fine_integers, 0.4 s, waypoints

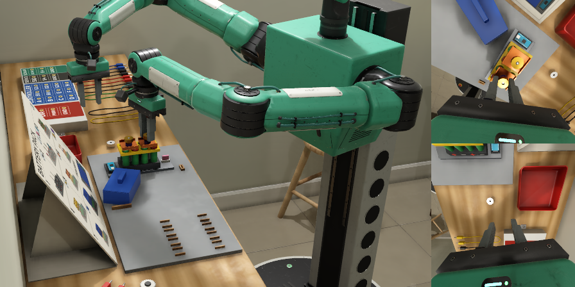R 548 -456 991, -1 1 -100, 99 -14 -1, 36. L 490 -233 961, 0 0 -100, 8 -100 0, 23. Camera 1294 1138 1767, -53 -71 -46, -81 59 3
54768,-45555,99141,-23604,-20508,-25,3627,49009,-23317,96103,-31374,-1214,-13,2264

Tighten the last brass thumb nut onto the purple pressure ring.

54747,-45525,99166,-23672,-20460,-26,3627,48968,-23256,96112,-30107,8917,-3,1883
